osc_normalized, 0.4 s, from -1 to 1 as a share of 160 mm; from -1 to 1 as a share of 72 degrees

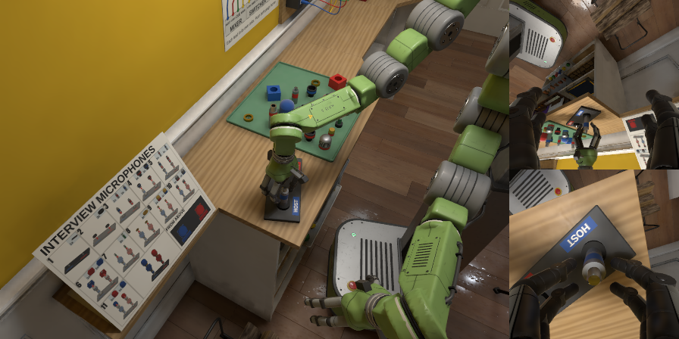R 487 159 72, 0 0 -100, 57 82 0, 42, tips 19 -29 147, 18 29 146, -18 29 146, -18 -29 146. L 304 503 181, 26 -43 -87, 85 52 0, 126, tips 18 74 147, 18 -74 147, -18 -74 147, -18 74 147. Base. Camera 435 830 946, 12 -64 -76, -98 -20 0

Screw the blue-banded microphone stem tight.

[0.018, 0.083, 0.006, 0.000, 0.000, 0.571, 0.33, 0.000, 0.000, 0.000, 0.000, 0.000, 0.000, 0.000, 0.000, 0.000, 0.000, 0.000, 0.000, 0.000, 0.000, 0.000, 0.000, 0.000, 0.000, -1.00, 0.000, 0.000, 0.000, 0.000, 0.000, 0.000, 0.000, 0.000, 0.000, 0.000, 0.000, 0.000, 0.000, 0.000, 0.000]
